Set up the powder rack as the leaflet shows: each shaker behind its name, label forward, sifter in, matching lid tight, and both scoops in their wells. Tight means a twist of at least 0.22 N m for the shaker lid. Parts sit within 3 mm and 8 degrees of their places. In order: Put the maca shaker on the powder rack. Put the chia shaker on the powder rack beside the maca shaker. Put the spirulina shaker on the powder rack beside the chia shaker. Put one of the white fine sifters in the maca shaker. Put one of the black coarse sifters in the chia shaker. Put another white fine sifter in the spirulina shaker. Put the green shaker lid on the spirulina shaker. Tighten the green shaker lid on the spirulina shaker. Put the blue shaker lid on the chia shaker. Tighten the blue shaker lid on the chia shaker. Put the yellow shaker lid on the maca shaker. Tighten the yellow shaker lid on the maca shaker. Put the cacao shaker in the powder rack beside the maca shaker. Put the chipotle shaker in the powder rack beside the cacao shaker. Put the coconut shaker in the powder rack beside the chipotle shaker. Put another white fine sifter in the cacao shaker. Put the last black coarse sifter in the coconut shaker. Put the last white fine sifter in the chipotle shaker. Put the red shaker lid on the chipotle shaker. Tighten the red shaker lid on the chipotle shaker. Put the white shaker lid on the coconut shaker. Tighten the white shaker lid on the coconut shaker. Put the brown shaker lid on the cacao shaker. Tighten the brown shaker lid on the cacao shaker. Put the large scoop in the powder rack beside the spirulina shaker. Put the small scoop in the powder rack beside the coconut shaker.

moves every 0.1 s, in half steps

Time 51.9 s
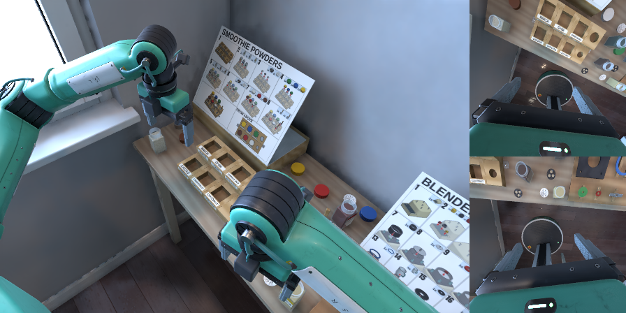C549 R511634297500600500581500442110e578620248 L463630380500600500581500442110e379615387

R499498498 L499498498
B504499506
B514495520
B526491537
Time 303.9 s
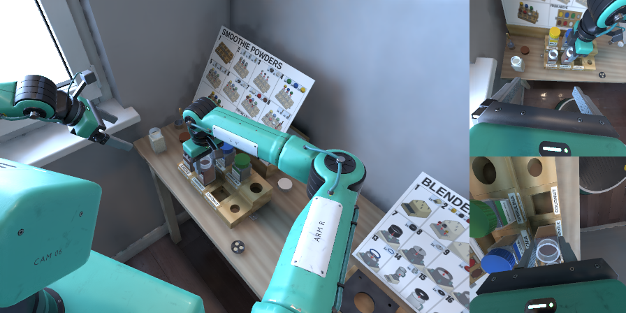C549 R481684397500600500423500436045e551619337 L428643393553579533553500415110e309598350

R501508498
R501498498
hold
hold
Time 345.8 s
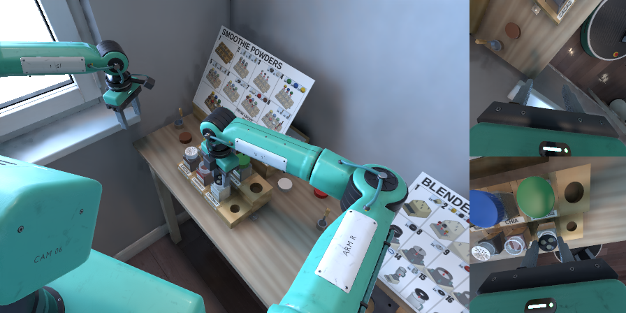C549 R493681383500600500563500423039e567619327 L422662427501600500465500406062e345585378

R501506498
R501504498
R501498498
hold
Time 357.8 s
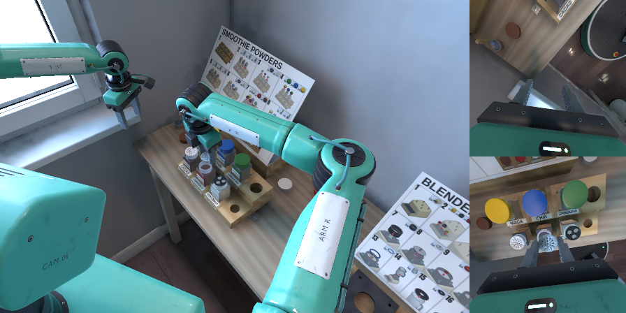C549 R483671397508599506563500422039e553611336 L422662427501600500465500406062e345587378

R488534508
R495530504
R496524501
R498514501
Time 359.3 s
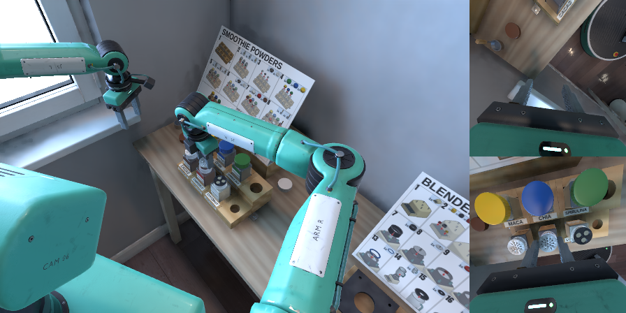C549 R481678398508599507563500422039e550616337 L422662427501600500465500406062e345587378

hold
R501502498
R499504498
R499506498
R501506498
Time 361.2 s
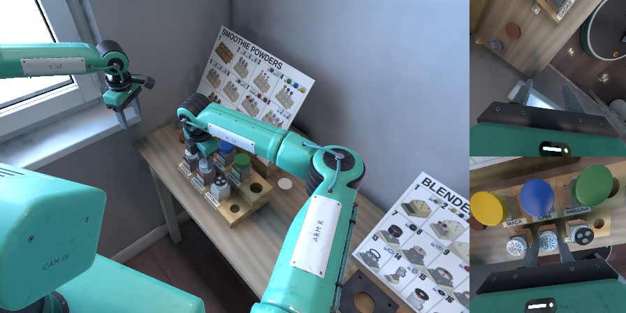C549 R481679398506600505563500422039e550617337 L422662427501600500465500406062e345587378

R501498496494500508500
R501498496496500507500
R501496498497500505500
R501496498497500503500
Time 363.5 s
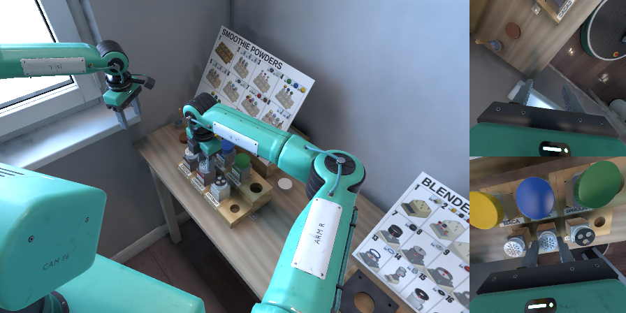C549 R481681398500600500563500422039e551620337 L422662427501600500465500406062e345587378

hold
R501498498500500500509
hold
hold
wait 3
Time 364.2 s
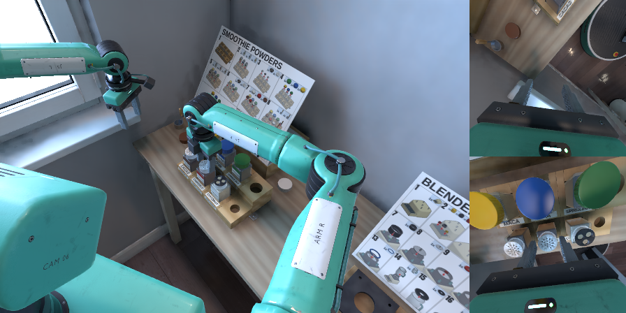C549 R481681398500600499563500422048e551620337 L422662427501600500465500406062e345587378

R503490497
R503482495
R503468495
R503454497500498500505
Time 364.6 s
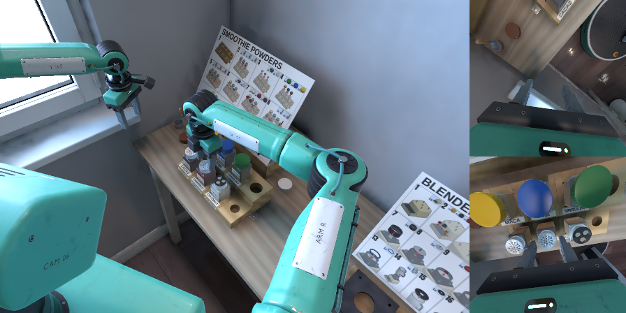C549 R481677398500600500563500422048e552618337 L422662427501600500465500406062e345587378

R512438497500496500500
R521430494500494500500
R545438491500488500500
R569456488500484500500
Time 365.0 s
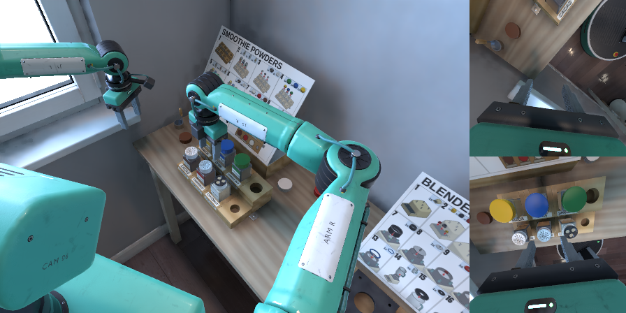C549 R486664397500600500567500426053e556611334 L422662427501600500465500406062e345587378

R588476487500484500500
R592492486500484500504
R592500486500482500500
R592498486500482500503
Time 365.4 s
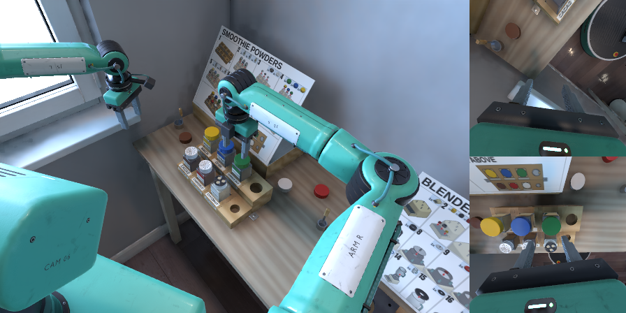C549 R506661395500600500577500436057e569610325 L422662427501600500465500406062e345587378

R592498486500482500500
R590500489500484500500
R590504489500484500500
R592510488500482500504
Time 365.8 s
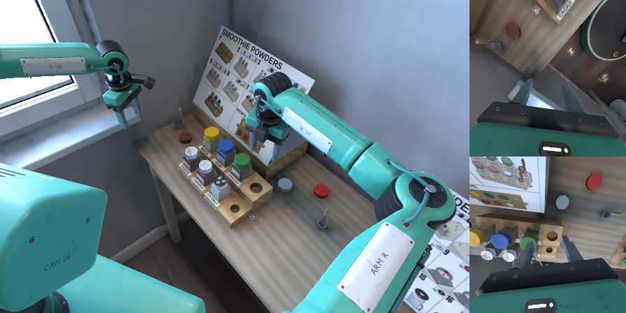C549 R526662392500600500584500446059e580611316 L422662427501600500465500406062e345587377

R592518488500482500500
R590524489500484500500
R587530492499484498500
R586534494501484498500
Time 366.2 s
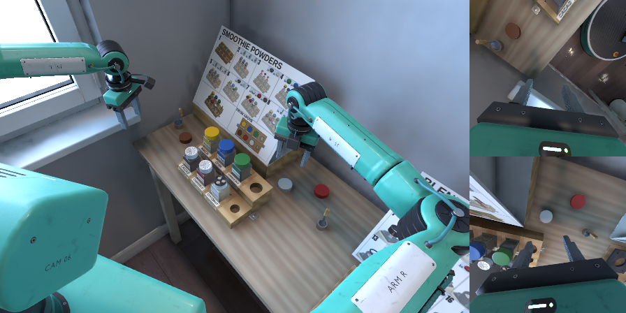C549 R546667391500600500591500458063e587615307 L422662427501600500465500406062e345587377

R584542497502486499500
R582550497500486500500
R577552499500486500500e508518485
R568552499500488500500 Le505502505
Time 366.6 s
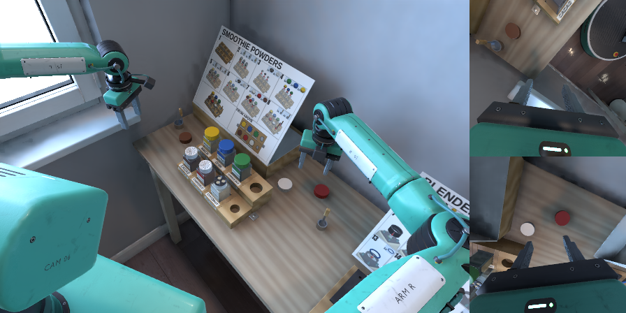C549 R564678391499600500595501469063e591619301 L422662427500600500465500406062e345586378

R558554498502490499500
R545558497501492498500
R530552498499494498500
R518550497500496500500
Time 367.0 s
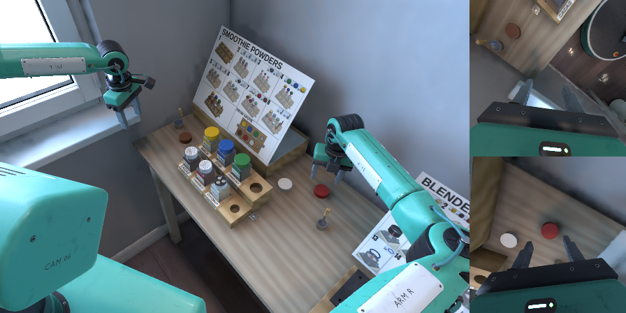C549 R574689391500600500597500474063e592625299 L422662427500600500465500406062e345587378

R510540497
R505530496
R501522496
R499514496
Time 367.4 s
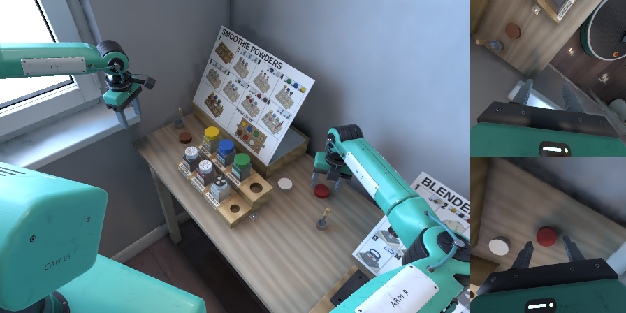C549 R576698390500600500597500476063e591628299 L422662427500600500465500406062e345587378

Re496498507
hold
hold
R499500498
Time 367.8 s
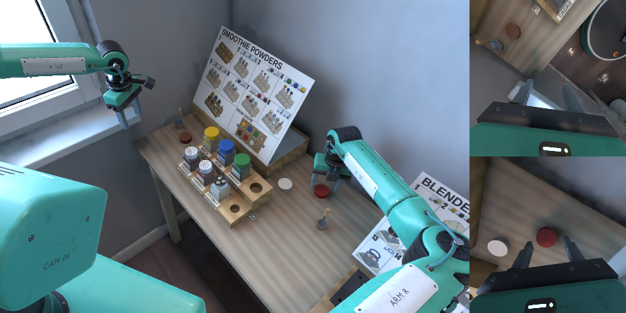C549 R576699390500600500597500476063e591628299 L422662427500600500465500406062e345587378

hold
hold
R498498499
hold
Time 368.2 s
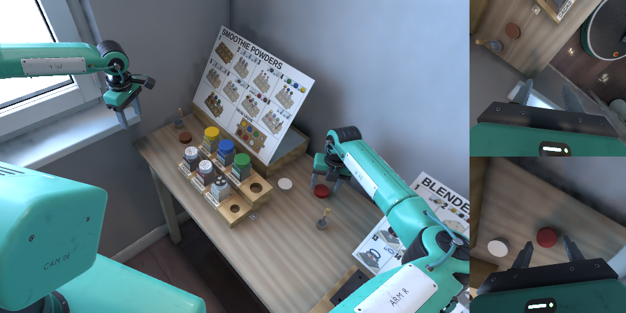C549 R576699390500600500597500475063e591628299 L422662427500600500465500406062e345587378

hold
hold
R499502498
R499506498500500500503
R500510500
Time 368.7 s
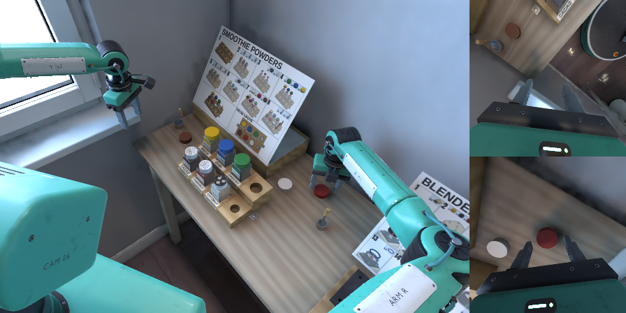C549 R576700390500600500597500476066e591628299 L422662427500600500465500406062e345587378

R498512501500500500497
R498514499
R499516498
R499514498502500499508
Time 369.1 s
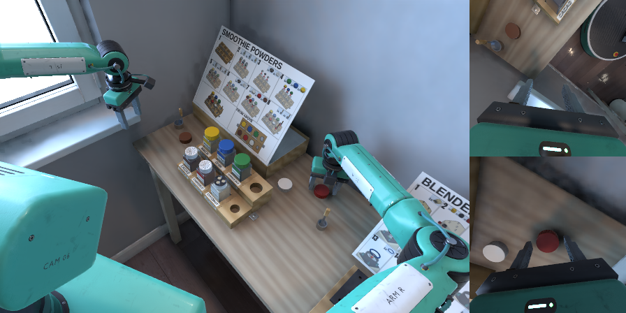C549 R576704391500600500597500476066e590630300 L422662427500600500465500406062e345587378

R499510498
R499506498500500500500
R499504498500500500497
hold
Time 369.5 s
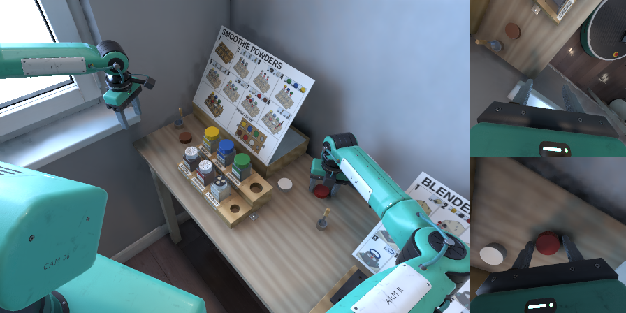C549 R576706391500600500597500476061e590631300 L422662427500600500465500406062e345587378

R499498496500500500497
hold
R499498498
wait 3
R499498498500500500497
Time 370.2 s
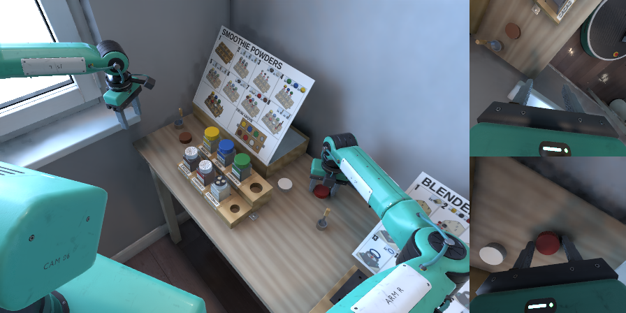C549 R576706391500600500597500476058e590631300 L422662427500600500465500406062e345587378

hold
R499498498500500500497
hold
R499498498500500500497
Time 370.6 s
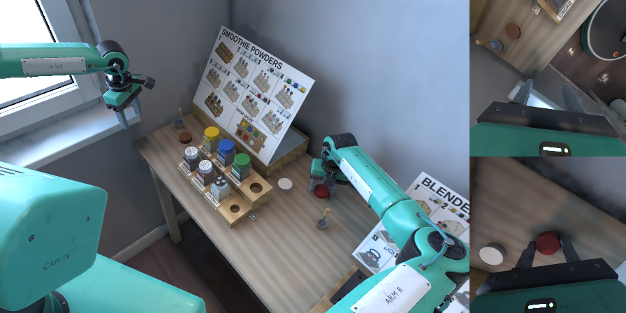C549 R576706391500600500597500476052e590631300 L422662427500600500465500406062e345587378

hold
R499498498500500500497
hold
R499498498500500500497
hold
R499498498500500500497
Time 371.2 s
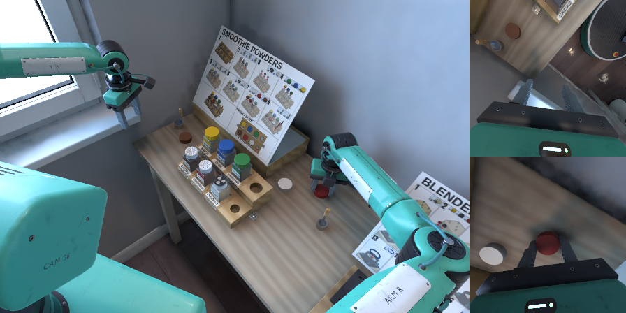C549 R576706391500600500597500476046e590631300 L422662427500600500465500406062e345587378

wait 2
R499490498
R501482498
R501470496
R499458496
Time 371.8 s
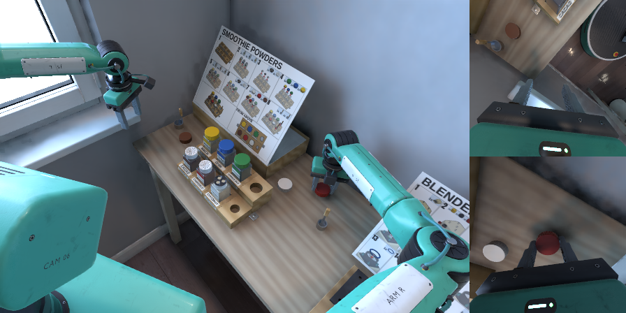C549 R576702390500600500597500476046e591629300 L422662427500600500465500406062e345587378

R498442499502498499500
R491430498
R477422498500494500500
R465420500500490500500
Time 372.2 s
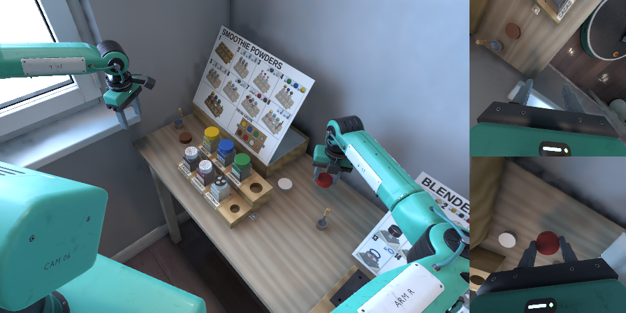C549 R573688390500600501598500478046e592623299 L422662427500600500465500406062e345587378

R452426499500488500500
R440434501498486501500
R432442503498484501500
R428448504500484500500
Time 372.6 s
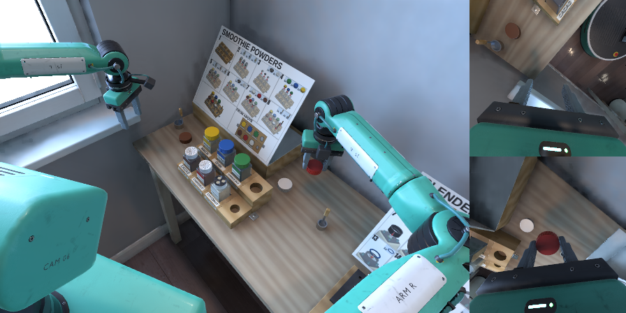C549 R563675391500600500599500487046e590617302 L422662427500600500465500406062e345587378

R424452503500484500500
R421456502500482500500e474476534
R418460503500480500500 Le507502502
R416466503500482500500
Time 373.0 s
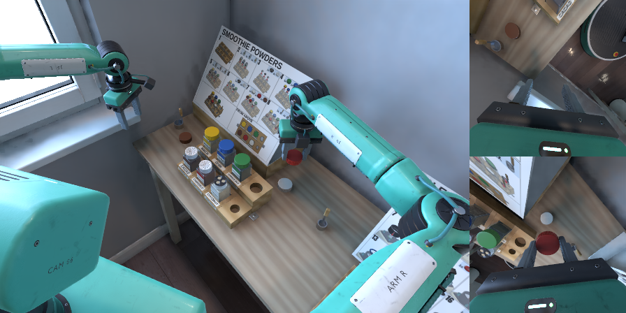C549 R544664392501600500600499502046e586612308 L422663427500600500465500406062e345587377

R414474504500482500500
R412486504500482500500
R410492505501482502500
R410498505501482502500
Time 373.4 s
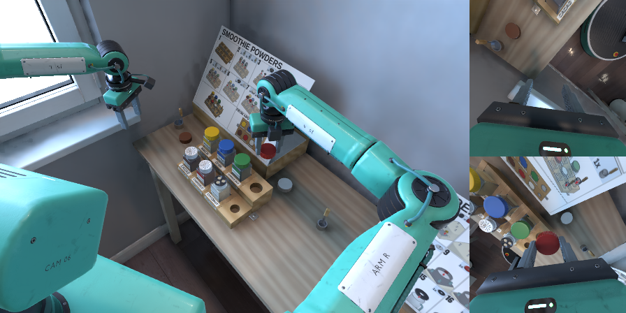C549 R524660394500600500599500516046e578610317 L422662427500600500465500406062e345587377

R412500504500482500500
R410500505500482500500
R410498507500484500500
R412496506500484500500
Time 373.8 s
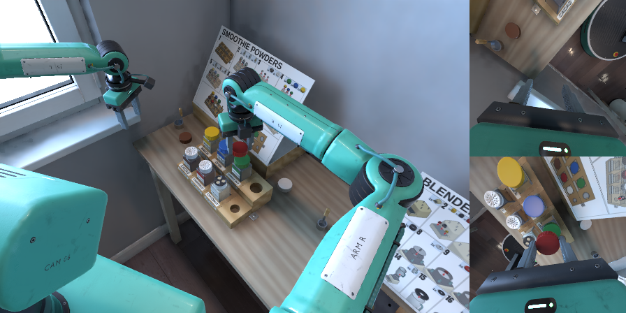C549 R504660396501600500596500529046e567610327 L422662427500600500465500406062e345587377

R416498505501484502500
R423504506501484502500
R433516505500486500500
R447528503502490499500
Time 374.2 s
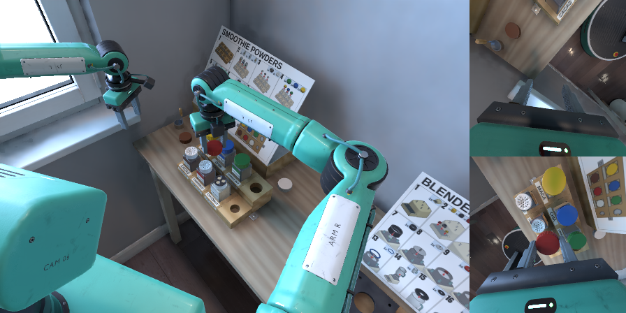C549 R488661397500600500592500539046e555611335 L422662427501600500465500406062e345587377

R463538500502492501500
R479542500501494502500
R489542499
R496536499
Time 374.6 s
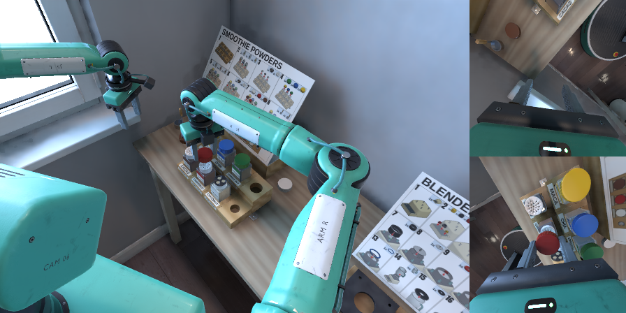C549 R480671398500600500590500544046e551616337 L422662427501600500465500406062e345587377

R499530498
R501524498
R501514498
R501508498
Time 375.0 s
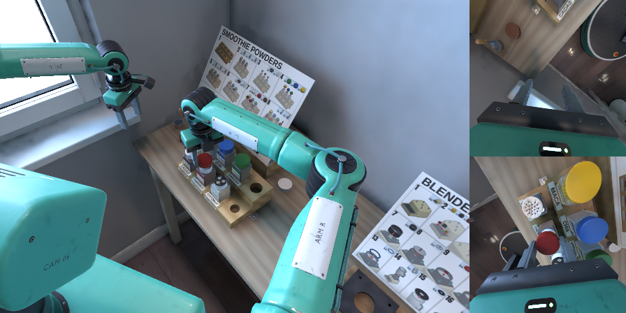C549 R480677398500600500590500544046e551619337 L422662427501600500465500406062e345587377

R501502498
hold
hold
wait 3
R503498495
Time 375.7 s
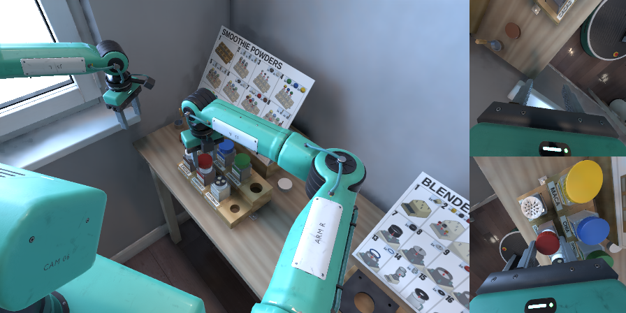C549 R480677398500600500590500544046e551619337 L422662427501600500465500406062e345587377

hold
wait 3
R501500498
R501504498
R499504498
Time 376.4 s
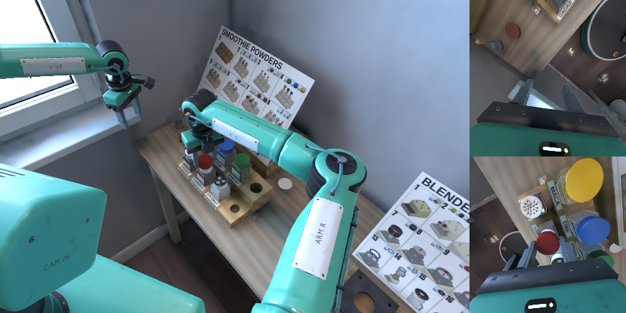C549 R480678398500600500590500544046e551619337 L422662427501600500465500406062e345587377

R499504498
R501504498
R501504498
R501504498
